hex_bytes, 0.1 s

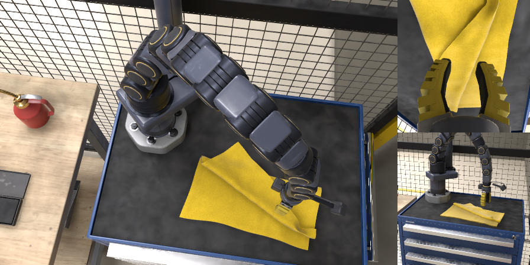R 198 861 178, 2 100 3, -48 4 -88, 33. Camera 954, 0 93 37, 100 0 0

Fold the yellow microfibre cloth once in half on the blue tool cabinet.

70577E7FE8157FB8B8A3E
